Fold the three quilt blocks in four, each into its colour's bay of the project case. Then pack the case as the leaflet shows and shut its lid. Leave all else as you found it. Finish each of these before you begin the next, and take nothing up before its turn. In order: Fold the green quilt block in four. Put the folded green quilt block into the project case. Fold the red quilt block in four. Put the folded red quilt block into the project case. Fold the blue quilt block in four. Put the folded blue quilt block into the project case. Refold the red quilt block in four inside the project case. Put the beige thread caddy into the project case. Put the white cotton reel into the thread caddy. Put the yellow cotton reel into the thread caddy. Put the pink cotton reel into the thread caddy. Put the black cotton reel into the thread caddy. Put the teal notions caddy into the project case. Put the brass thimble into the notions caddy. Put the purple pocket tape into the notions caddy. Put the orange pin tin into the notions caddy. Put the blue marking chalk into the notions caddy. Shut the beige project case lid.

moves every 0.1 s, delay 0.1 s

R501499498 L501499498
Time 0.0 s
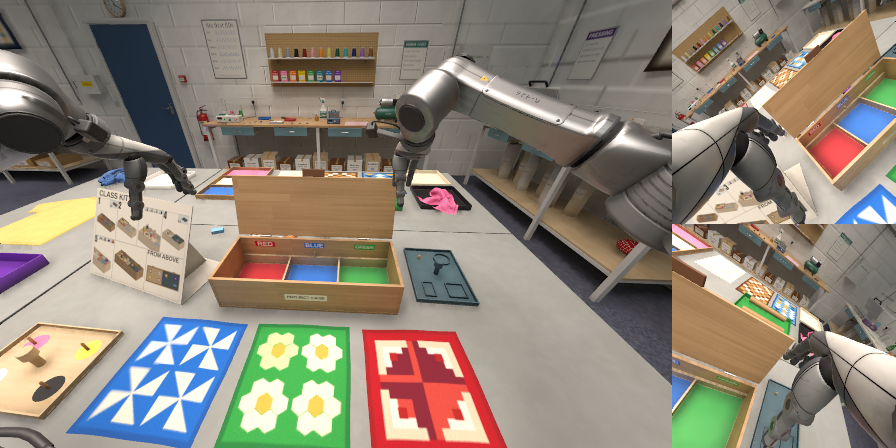C532 R541558384500600500524500597104t509490633i525612635m507613635r489613631e603527306 L410553358500600500476500403104t509510633i525388635m507387635r489387631e354547275 E514532

E503510
E509534
E516562
E521580
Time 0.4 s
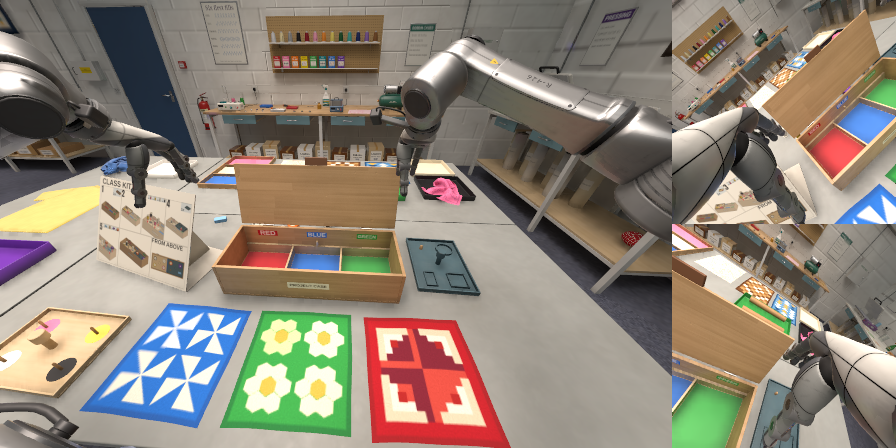C536 R544557383500600500526500596104t509490633i525612635m507613635r489613631e604525304 L413551361500600500474500403104t509510633i525388635m507387635r489387631e355545279 E515537

E520576
E514552
hold
hold
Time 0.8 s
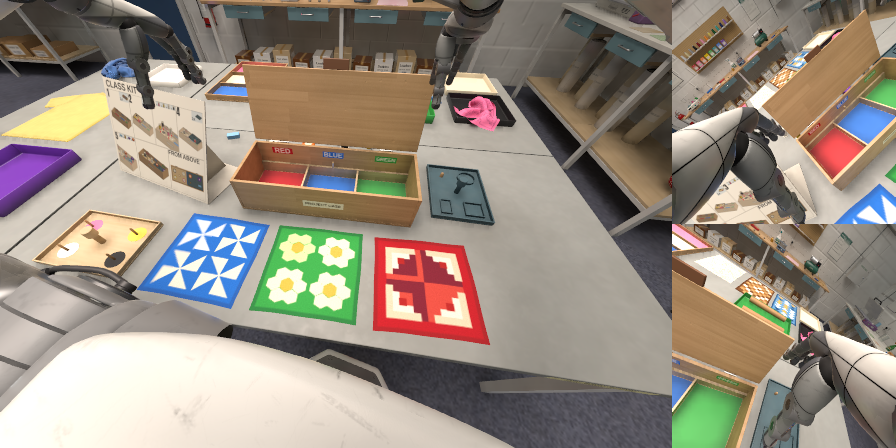C553 R556551383500600500534500594104t509490633i525612635m507613635r489613631e610519300 L424546371500600500467500406104t509510633i525388635m507387635r489387631e359539294 E520553

hold
hold
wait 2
B499501501
B493506506
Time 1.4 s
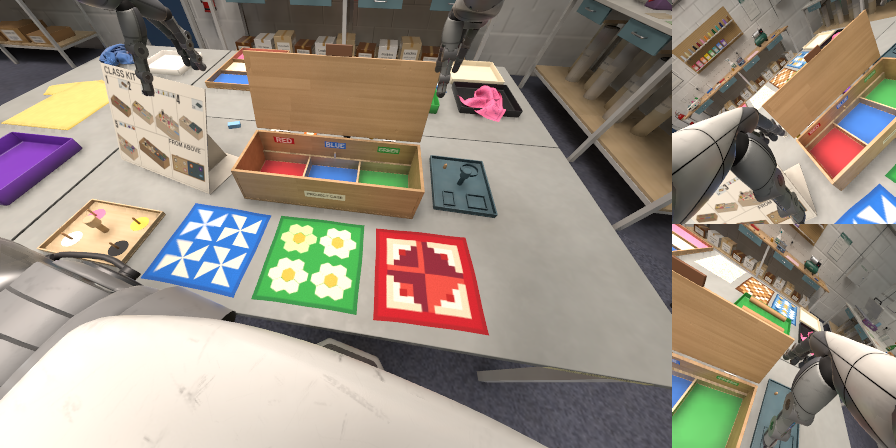C554 R557551383500600500534500594104t509490633i525612635m507613635r489613631e610519299 L424545372500600500466500406104t509510633i525388635m507387635r489387631e360539295 E520554

B482514516
B471523527
B462530535
B457534539
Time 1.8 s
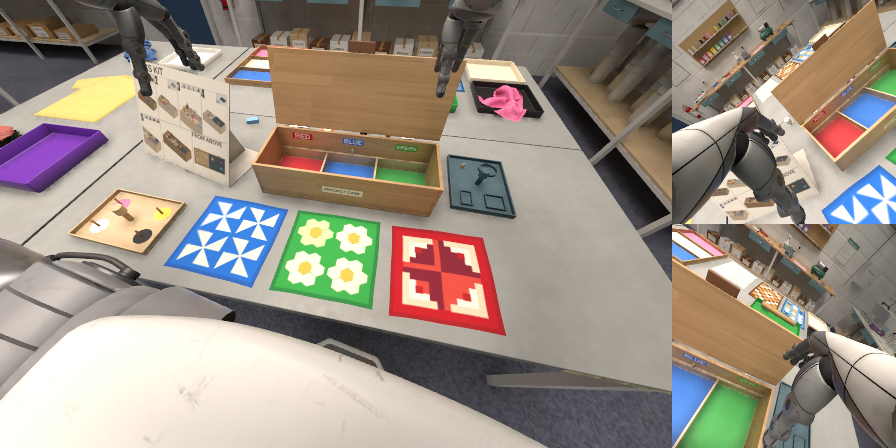C555 R556551383500600499534501594104t509490633i525612635m507613635r489613631e612519298 L424545371500600500466500406104t509510633i525388635m507387635r489387631e361540297 E520554

B458533538
B465528533
B474521524
L507498501 B486511513
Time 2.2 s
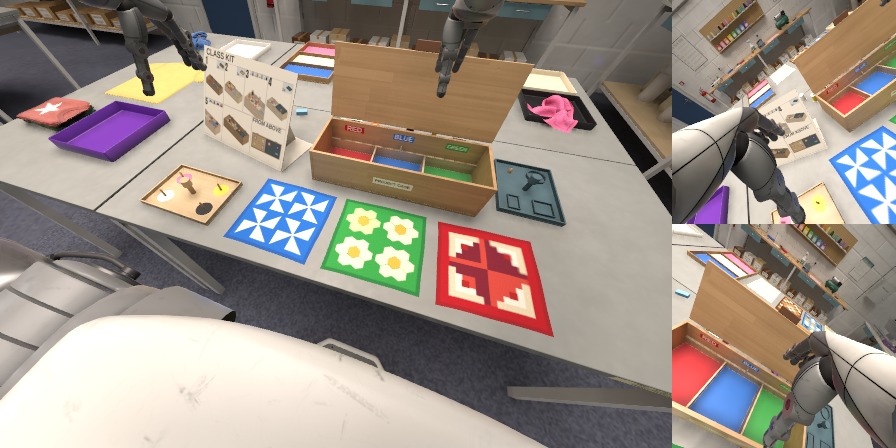C554 R558550383501600500534500594104t509490633i525612635m507613635r489613631e614519300 L425545372501600500466500406104t509510633i525388635m507387635r489387631e364539298 E520554

hold
hold
hold
hold
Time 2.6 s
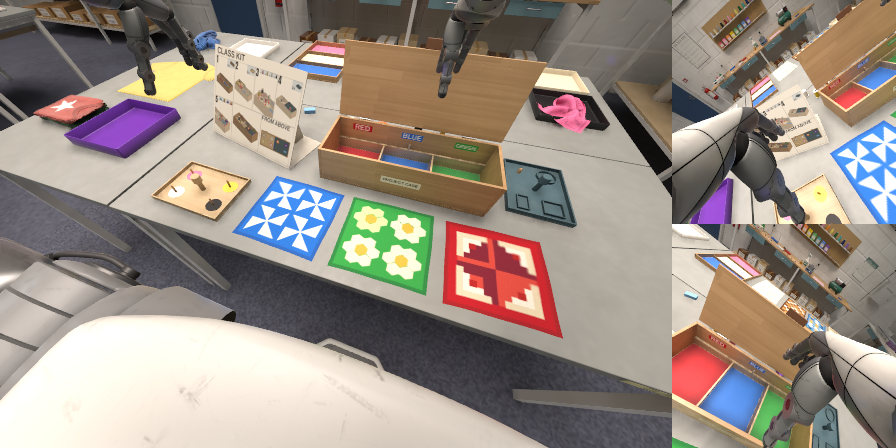C554 R558551384500600499535501594104t509490633i525612635m507613635r489613631e610519299 L425545372500600500466500406104t509510633i525388635m507387635r489387631e359538295 E520554

hold
hold
hold
hold
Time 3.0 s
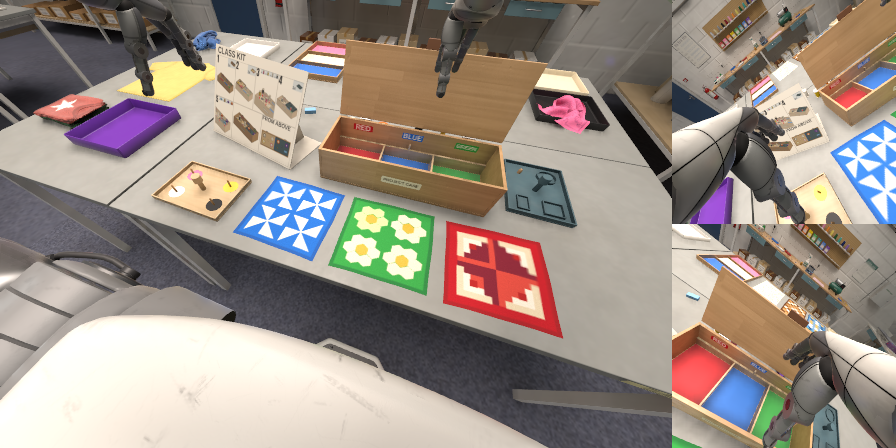C554 R557550383500600500534500594104t509490633i525612635m507613635r489613631e611519300 L424545372501600500466500406104t509510633i525388635m507387635r489387631e360539295 E520554

hold
hold
R500497498 L500497498
R500493498e498495501 L500493498e500492500
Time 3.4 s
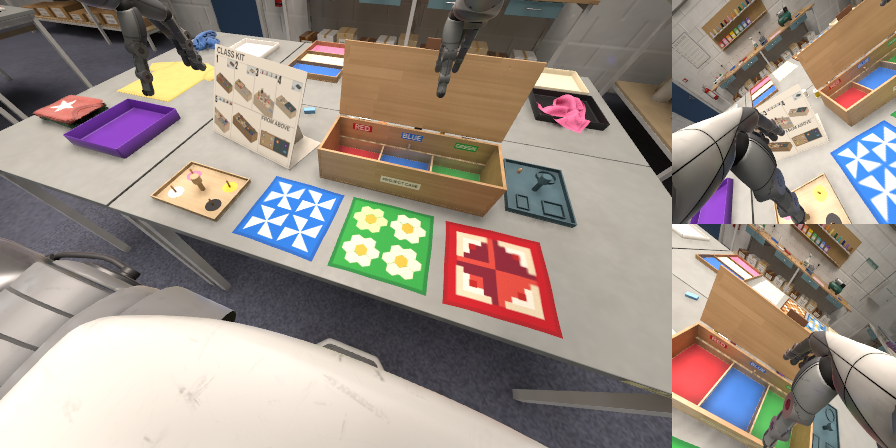C554 R557551383500600500534500594104t509490633i525612635m507613635r489613631e610519299 L424545372500600500466500406104t509510633i525388635m507387635r489387631e360539295 E520554

R501487498e498489501 L501487498e500486500
R501482498e498484502 L501482498e500481501
R501478498e498480502 L501477498e501477501
R500473499e497477502 L500473498e501473501
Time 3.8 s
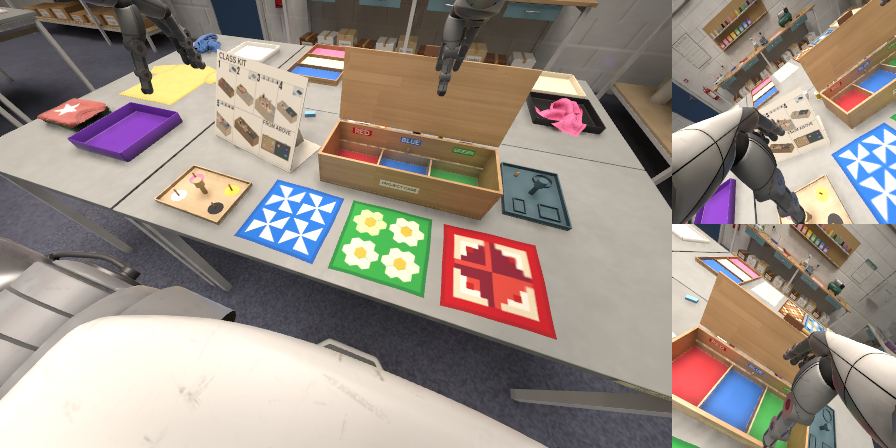C554 R557550383500600500534500594104t509490633i525612635m507613635r489613631e610520299 L424545372500600500466500406104t509510633i525388635m507387635r489387631e360540295 E520554

R501474499e497477501 L500474498e501474500
R501479498e498481501 L501479498e501478500
R501482498e499484502 L501482498e500480501
R501480499e499483502 L501480499e500479500
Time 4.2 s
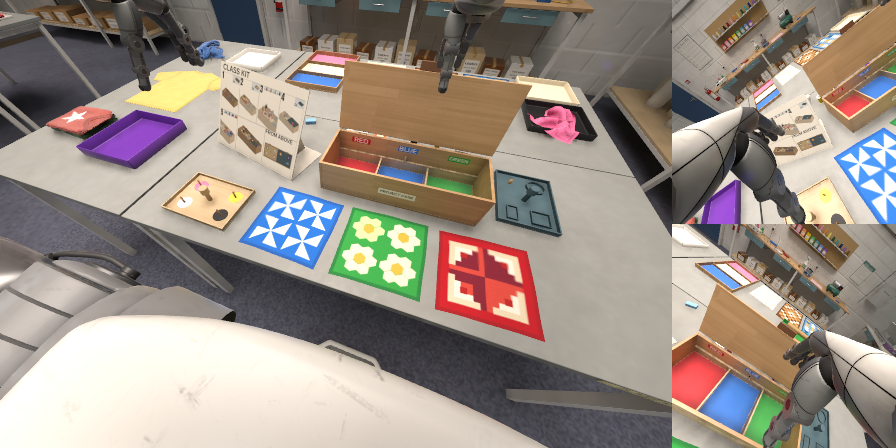C554 R557548383500600500534500594104t509490633i525612635m507613635r489613631e610518299 L424543372500600500466500406104t509510633i525388635m507387635r489387631e360538295 E520554

R501479499e498480502 L501478499e500477500
R500478498e498479501 L501477498e500477500
R500478497e498481501 L501478497e500478500
R501480498e498483502 L500480498e500479500
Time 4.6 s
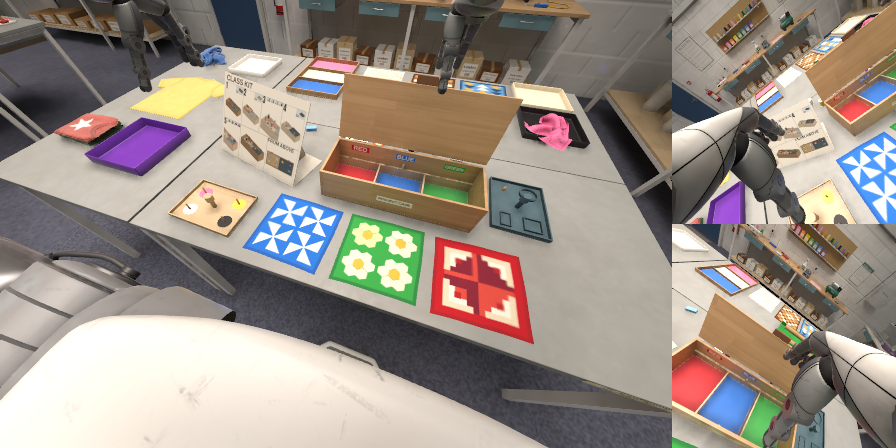C554 R557549383500600500534500594104t509490633i525612635m507613635r489613631e610519299 L424543372500600500466500406104t509510633i525388635m507387635r489387631e360539295 E520554

R501480499e498482502 L500480498e500478500
R501478499e498480502 L501478499e500477500
R501478498e498480501 L501478498e500477501
R501479498e498481501 L501479498e500478500
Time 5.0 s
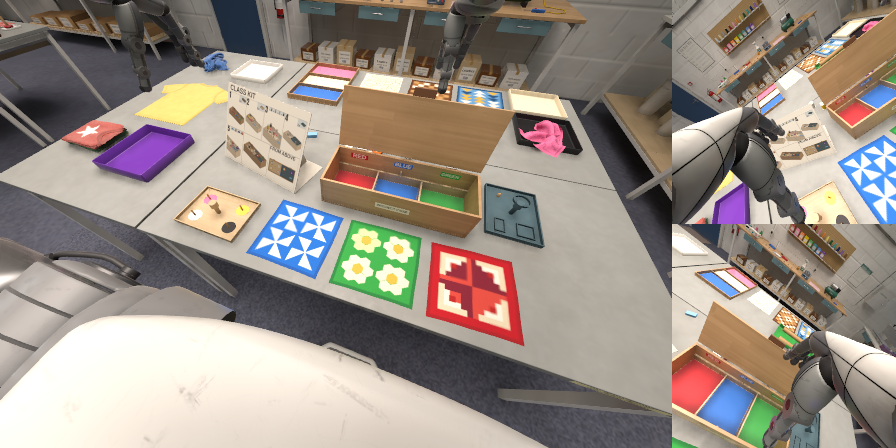C554 R557549383500600499534500594104t509490633i525612635m507613635r489613631e610519299 L424544372500600500466500406104t509510633i525388635m507387635r489387631e360539295 E520554

R501480498e498482501 L501479498e500479500
R501482498e498483502 L501481498e500480500
R500481498e498483502 L500481498e500479500
R500479498e498481502 L500479498e500478500
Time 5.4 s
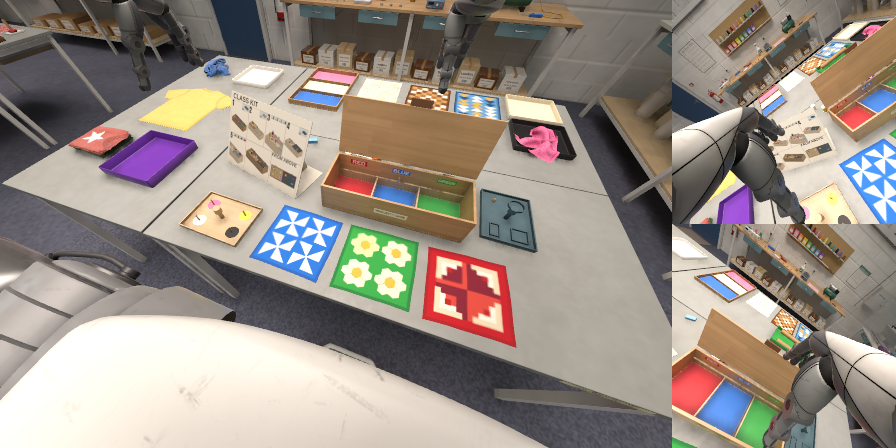C554 R557549383500600499534500594104t509490633i525612635m507613635r489613631e610519299 L424544372500600500466500406104t509510633i525388635m507387635r489387631e360539295 E520554

R501479498e498480502 L501479498e500478500
R501483498e499482502 L501482498e500480500
R501488498e499487502 L501488498e500485500
L501494498
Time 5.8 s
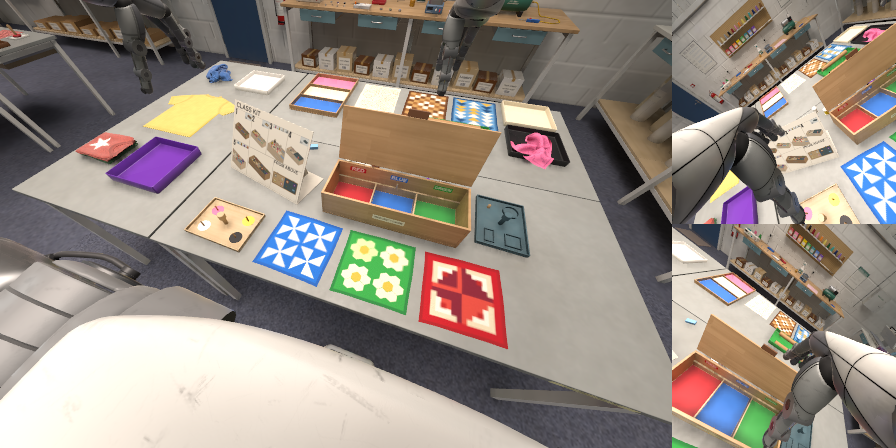C554 R557550383500600500534500594104t509490633i525612635m507613635r489613631e610519299 L424545372500600500466500406104t509510633i525388635m507387635r489387631e360540295 E520554

hold
hold
hold
hold
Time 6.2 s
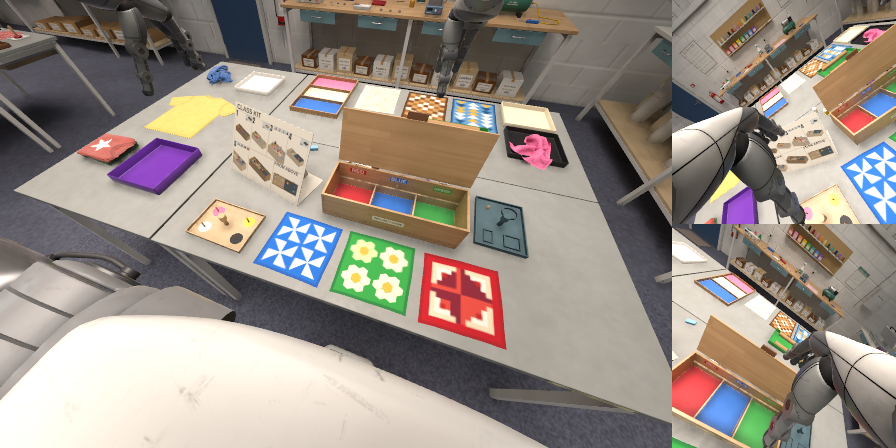C554 R557551383500600499534500594104t509490633i525612635m507613635r489613631e610519299 L424545372500600500466500406104t509510633i525388635m507387635r489387631e360539294 E520554

hold
R500499498
R497502499501500503500
R491508500501500507500e501508502
R486515500501500511500e502511502
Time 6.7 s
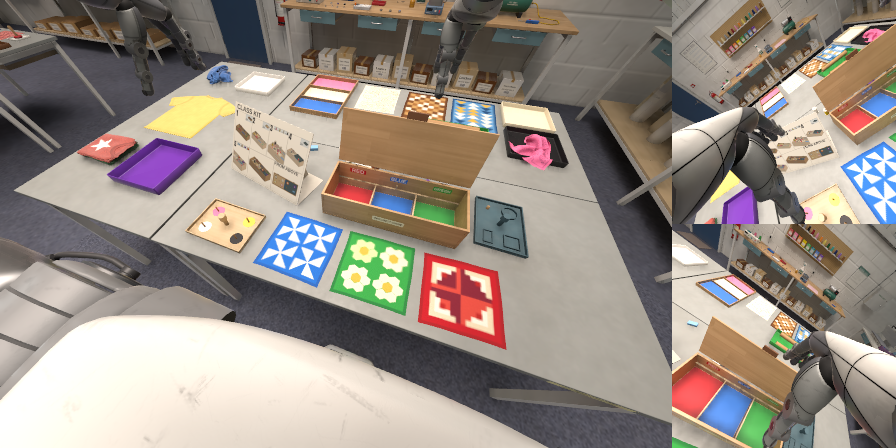C554 R556552383497600500534501594104t509490633i525612635m507613635r489613631e610519299 L424545372500600500466500406104t509510633i525388635m507387635r489387631e360539295 E520554

R480521499501501516500e505516501
R473524497501502521500e506520501
R467526495500503526500e508525500
R462528492498505531500e509529499
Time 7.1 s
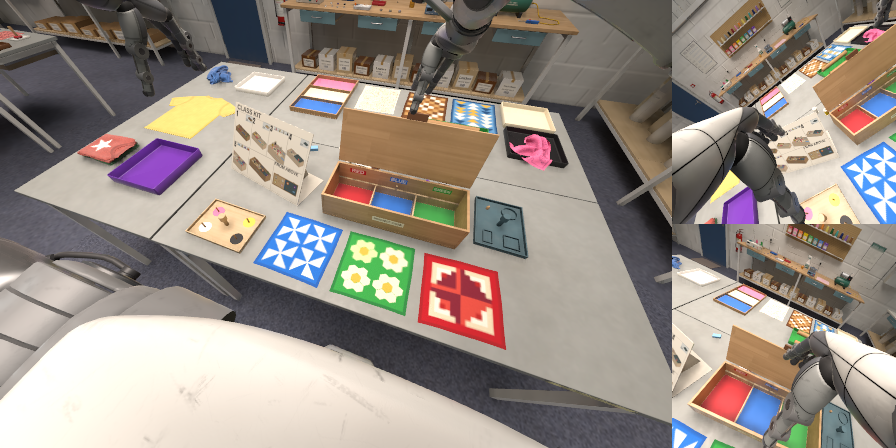C554 R544561384472596501535509593104t509490633i525612635m506613635r489613631e613525299 L424546372500600500466500406104t509510633i525388635m507387635r489387631e360539295 E520554

R458527489496507536500e509531498
R456524485493509541500e511536496
R456519482489512546500e512541494
R459514480485514550500e511543492
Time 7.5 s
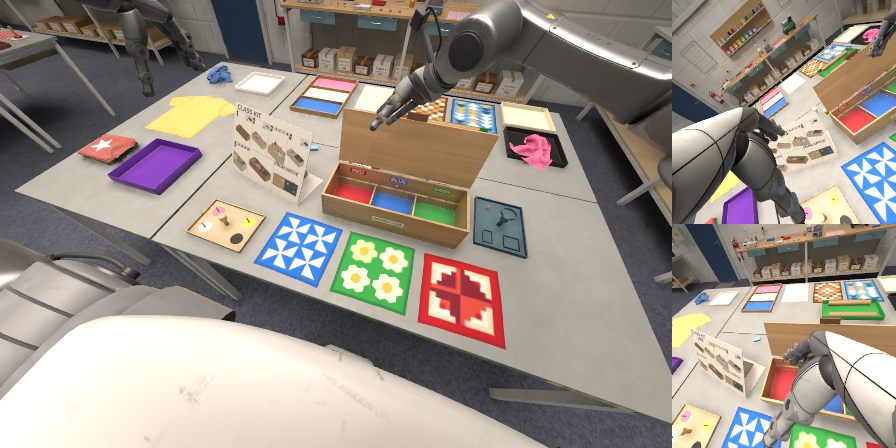C554 R524572379427568501534535587104t509490633i525612635m506613635r489613631e617539298 L424546372500600500466500406104t509510633i525388635m507387635r489387631e360540294 E520554

R466509479480517553500e511547489
R475501481475520556500e511548486
R486498485470522558500e511549483
R498497489466523561500e509552480
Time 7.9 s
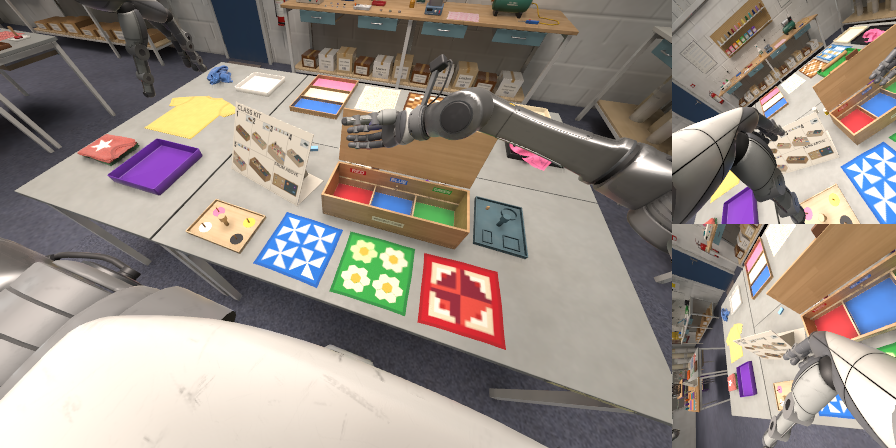C554 R509572372401500515509578561104t509490633i525612635m506613635r489613631e622555294 L424546372500600500466500406104t509510633i525388635m507387635r489387631e360539295 E520554

R511494495463524563500e506554478
R522492501460524567500
R533493505459524571500
R545500508459525572500 L500498498
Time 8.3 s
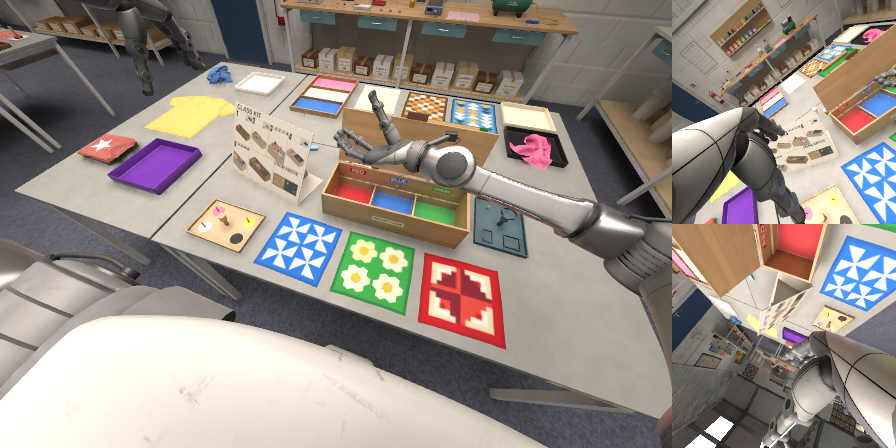C554 R516567374446444563442579521104t509490633i525612635m506613635r489613631e625574286 L424545372500600500466500406104t509510633i525388635m507387635r489387631e360539295 E520554

R554515507459525573500e487563470
R558533502461526572500e484560468
R558549494463527569500e482555467
R554562485464528566500e482549467
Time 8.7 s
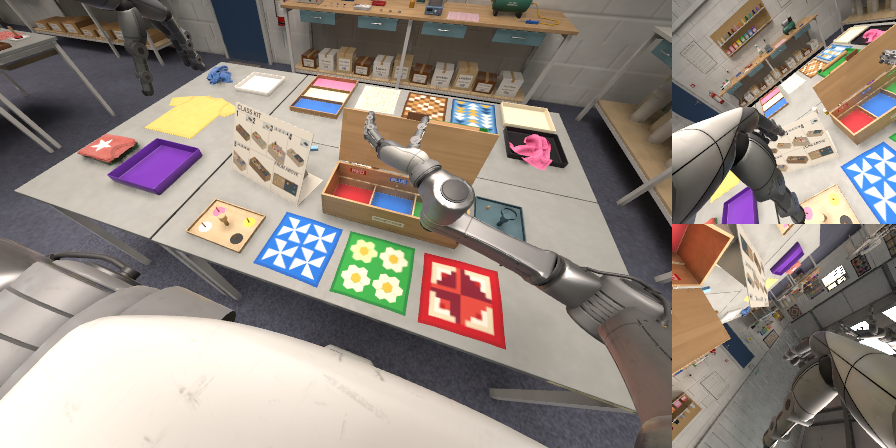C554 R542578378524482595403501525104t509490633i525612635m506613635r489613631e622597274 L424545372500600500466500406104t509510633i525388635m507387635r489387631e360539295 E520554

R546570475466530562500e481544467
R536572466469531556500e480539468
R527571459471531550500e480534468
R520566454473530543500e481529470
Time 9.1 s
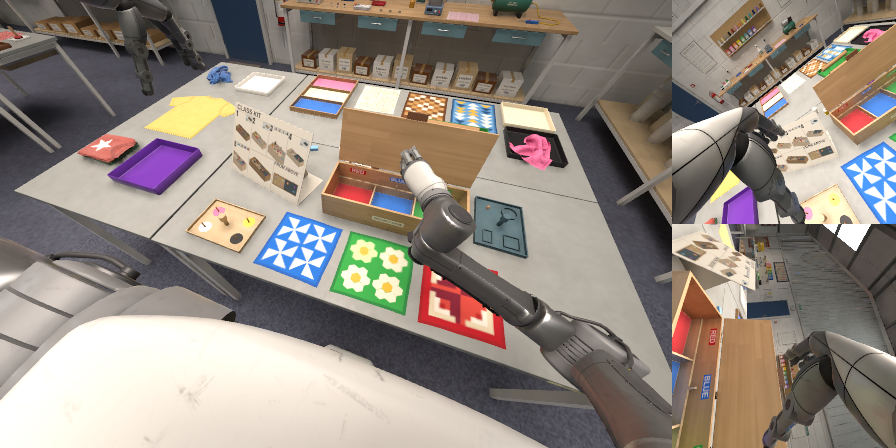C554 R561610366543559569448454572104t509490633i525612635m506613635r489613631e615616259 L424545372500600500466500406104t509510633i525388635m507387635r489387631e360539295 E520554

R513559451475529537500e482525473
R507552451477527531500e483521476
R503543453479525526500e484517479
R501535457481522520500e485513482
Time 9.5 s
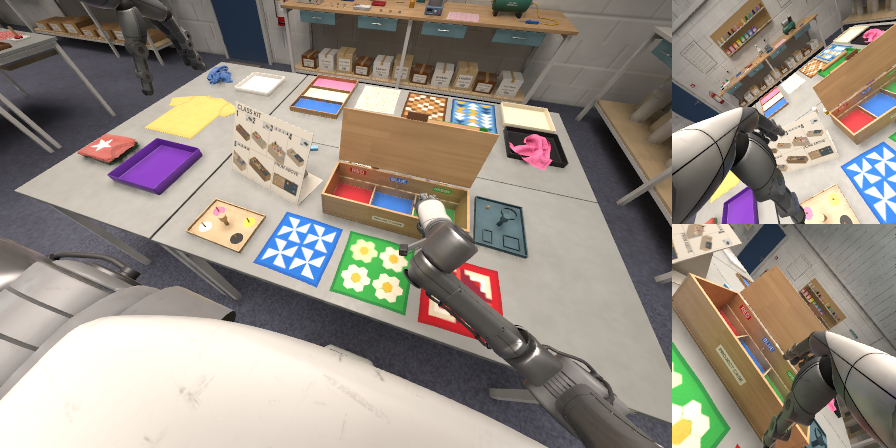C554 R565636345521594527504471596104t509490633i525612635m506613635r489613631e609627246 L424545372500600500466500406104t509510633i525388635m507387635r489387631e360539295 E520554

R499527462484518516500e488511485
R499520469487514512500e491508489
R499513477491510508500e493506493
R500507486494507504500e495503497
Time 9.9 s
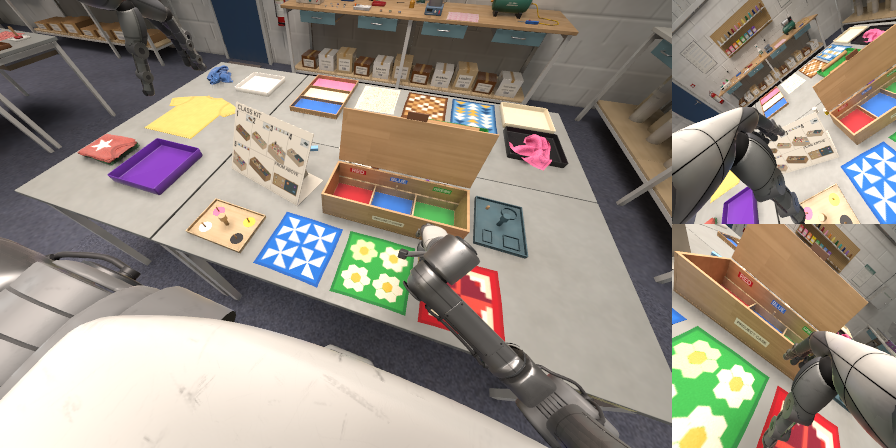C554 R564648330502600504531496595104t509490633i525612635m506613635r489613631e604632238 L424545372500600500466500406104t509510633i525388635m507387635r489387631e360539295 E520554

R500503493
hold
hold
hold
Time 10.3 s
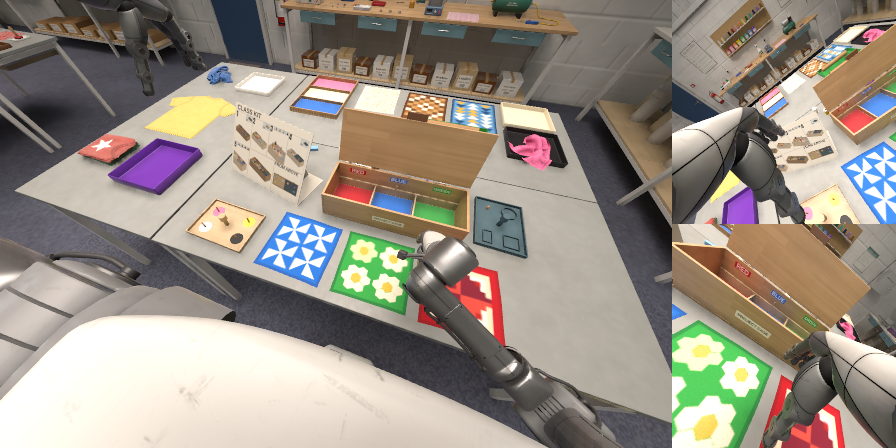C554 R563649327500600500535500594104t509490633i525612635m506613635r489613631e603633237 L424545372500600500466500406104t509510633i525388635m507387635r489387631e360539295 E520554

hold
hold
R501498498
hold
R501499498
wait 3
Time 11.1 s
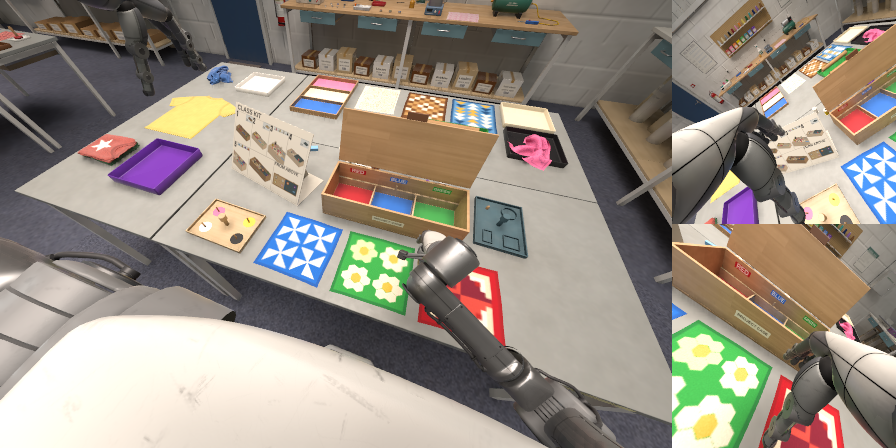C554 R563649327501600500535500594104t509490633i525612635m506613635r489613631e603633237 L424545372500600500466500406104t509510633i525388635m507387635r489387631e360539295 E520554

L499504500500499500500
L496513504499497500500e500509502
L492526509498495500500e499519502
L489540513497493500500e500530505
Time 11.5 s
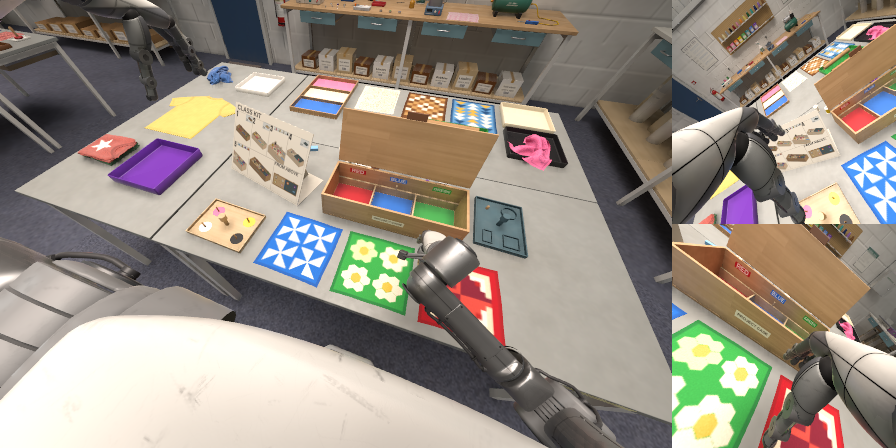C554 R563649327501600500535500594104t509490633i525612635m506613635r489613631e603633237 L423549374500600499469499405104t509510633i525388635m507387635r489387631e360541296 E520554

L490554514496492500500e503539507
L494566514496491501500e506547508
L500578512495491502500e509554507
L511586508495492502500e515560508
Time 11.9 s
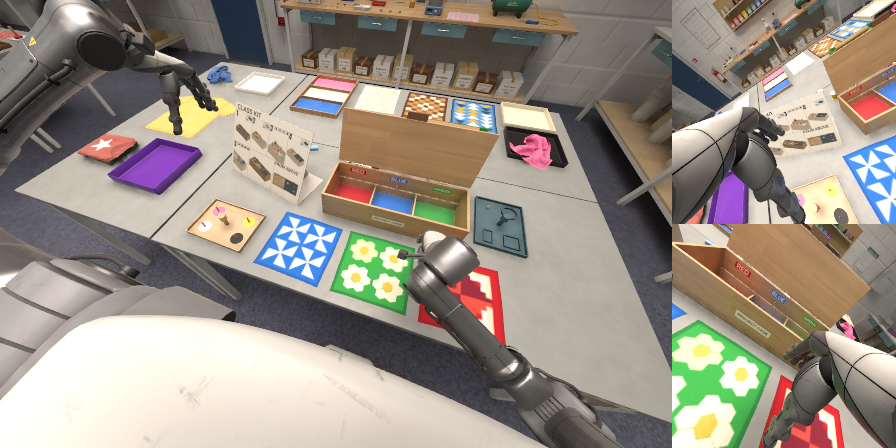C554 R564649327501600500535500594104t509490633i525612635m506613635r489613631e603633237 L419574380501600492481492402104t509510633i525388635m506387635r489387631e361557298 E520554

L524591502495494503500e522566509
L539592496496497504500e529568509
L554589489498499504500e536567508
L568582482499502503500e543565507
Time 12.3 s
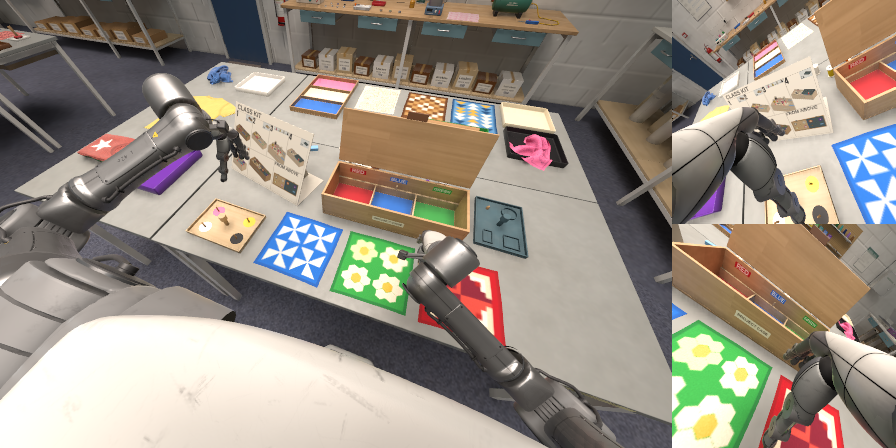C554 R564649327501600500535500594104t509490633i525612635m506613635r489613631e603633236 L431614381497599484489484402104t509510633i525388635m506387635r489387631e370583301 E520554

L578570475501505502500e548561506
L585557469503506501500
L588544463505508499500
L586530461506509498500
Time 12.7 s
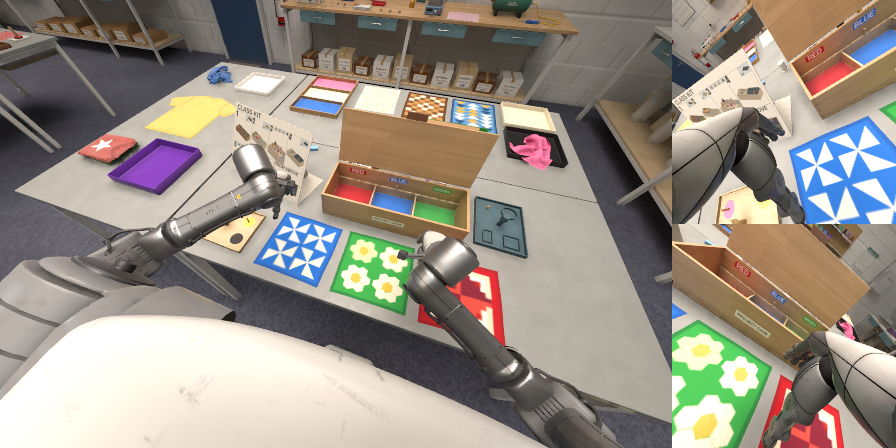C554 R563649327501600500535500594104t509490633i525612635m506613635r489613631e602633236 L463642370493599486483485403104t509510633i525388635m506387635r489387631e389609304 E520554

L581519460506509497500
L571510461506508496500e543526499
L560503465506507495500e535519499
L545499472504506495500e527513498
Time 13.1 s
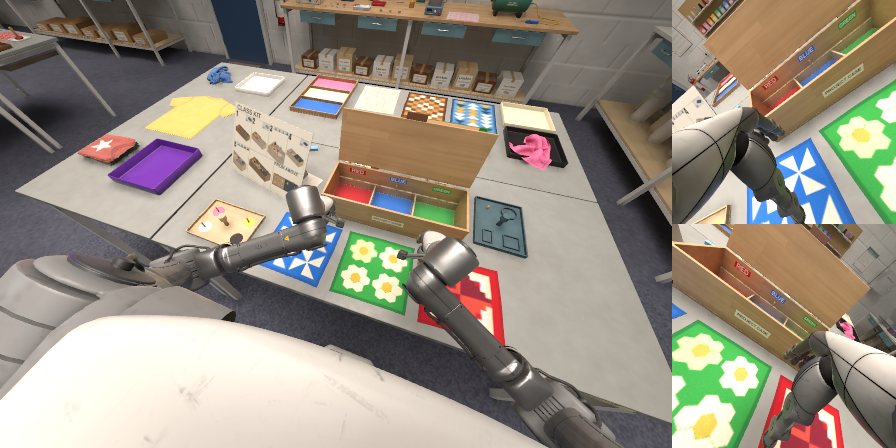C554 R563649327501600500535500594104t509490633i525612635m506613635r489613631e602633237 L496650355496600496471495404104t509510633i525388635m506387635r489387631e409624304 E520554

L531498480503504496500e520509498
L516498488
L505499495500501499500
hold
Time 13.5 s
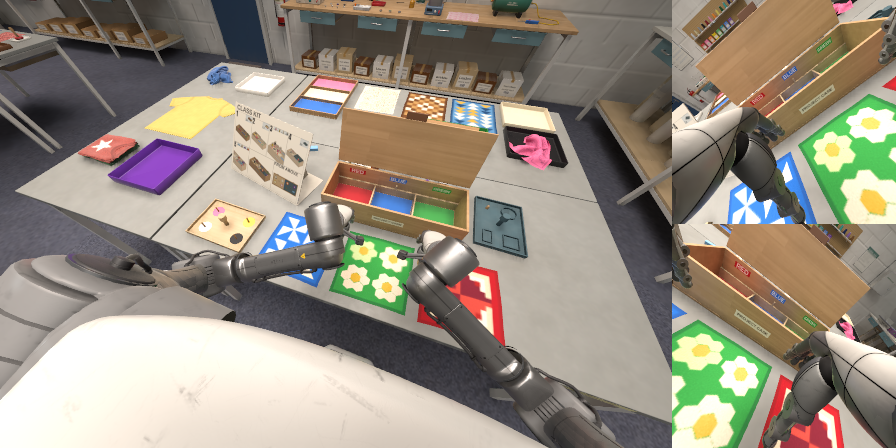C554 R563649327500600500535500594104t509490633i525612635m506613635r489613631e602633237 L508649348500600500466500406104t509510633i525388635m506387635r489387631e418629303 E520554

hold
hold
hold
L500499498
hold
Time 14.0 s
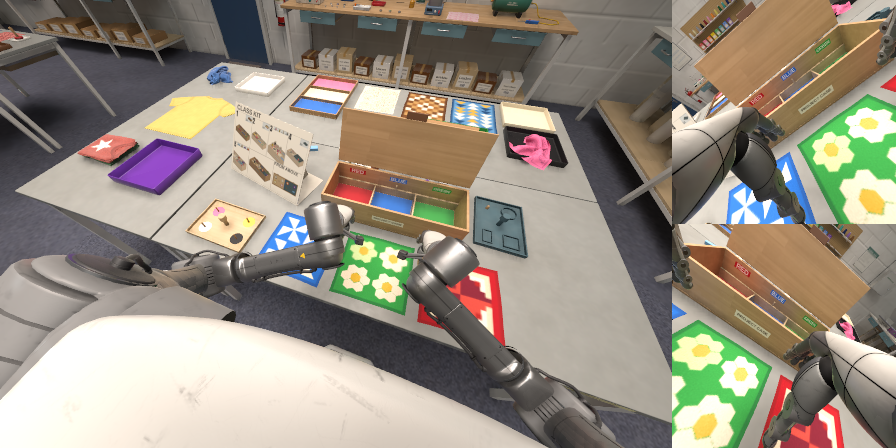C554 R563649327500600500535500594104t509490633i525612635m506613635r489613631e602633237 L508649348500600500466500406104t509510633i525388635m506387635r489387631e418629303 E520554

L499499498
hold
hold
R500500499 L500500499
R499505499t501504501i500496501m500496500r500496500 L501505498t501496501i500504501m500504500r500504500
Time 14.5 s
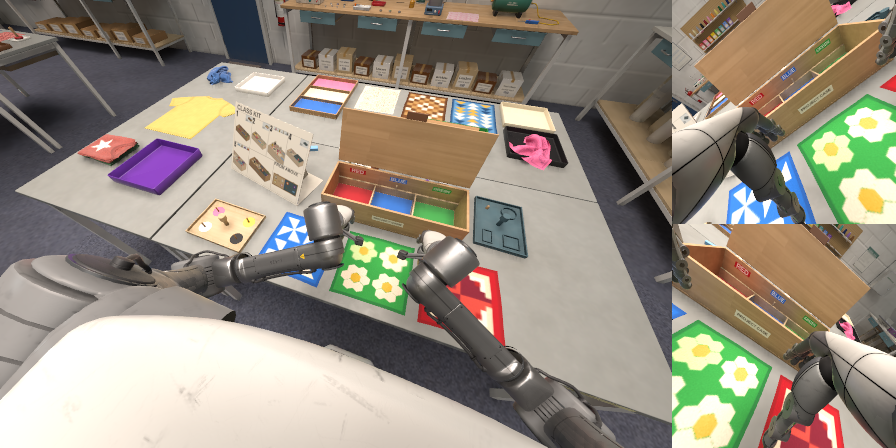C554 R563649327500600500535500594104t509490633i525612635m506613635r489613631e602633237 L508649347500600500466500406104t509510633i525388635m506387635r489387631e418629303 E520554

R498512498t501507501i500493501m500493500r500493500 L502511496t501493501i500507501m500507500r500507500
R497518498500499500500t501509500i500491500m500490500r500490500 L503517495t501491500i500509500m500510500r500510500
R497521498t502510500i500491500m500490500r500490500 L503521494501499500500t502490500i500509500m500510500r500510500
R497523498t502510500i500490500m500489500r500490500 L503524494t502490500i500510500m500511500r500510500
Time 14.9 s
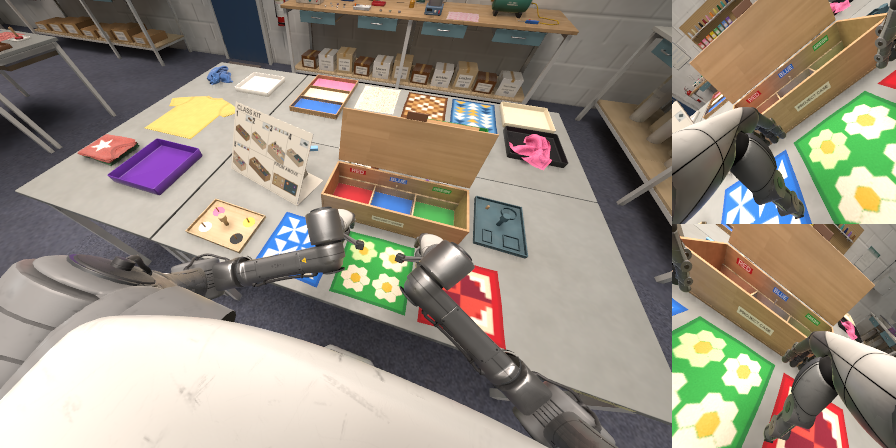C554 R562654327501600500534500594091t510497634i525604636m506606635r489606631e601633235 L508654346500600500466500406091t510503634i525396636m506395635r489394631e418630300 E520554

R497524498500499501500t502510500i500490500m500489500r500490500 L503524495500499500500t502490500i500510500m500511500r500510500
R497524498t502510500i500490500m500489500r500489500e500501492 L504523495t502490500i500510500m500511500r500511500e501503493
R497524499501499500500t501504500i500492500m500495500r500495500e500501494 L504523494500499500500t501496500i500508500m500505500r500505500e501503493
R497524499t501503500i500497500m500496500r500495500 L503524494t501497500i500503500m500504500r500505500
